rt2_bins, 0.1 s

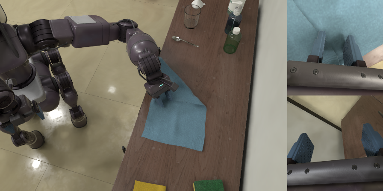R 587 74 956, 0 0 -100, 0 100 0, 94. L 684 568 822, 50 11 -86, 12 -99 -5, 36. Camera 1108 295 1691, -48 20 -85, 47 88 -5

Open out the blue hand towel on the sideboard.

0 128 128 128 128 128 128 0 128 129 128 128 128 128 48
